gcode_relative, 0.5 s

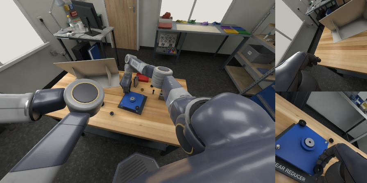R 567 -219 866, 0 0 -100, -62 78 0, 21, tips 16 27 124, 24 63 125, 7 64 125, -10 43 56, -22 41 51. L 468 274 1120, 0 0 -100, -100 -1 0, 96, tips 15 12 123, 21 -106 124, 4 -106 125, -13 -107 122, -28 -104 102. Base. Head -30 50. Camera 102 -39 1438, 56 -32 -76, -50 -87 0

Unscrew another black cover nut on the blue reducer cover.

T1 G91 G1 X0.0 Y-0.4 Z-0.7 A0.0 B-0.3 C-41.0 S31.9
T1 M100 (thumb) -0.2 -9.5 1.4
T1 M100 (index) 0.5 8.0 0.6
T1 M100 (middle) 0.0 6.5 0.5
T2 G91 G1 X-0.1 Y-0.4 Z0.1
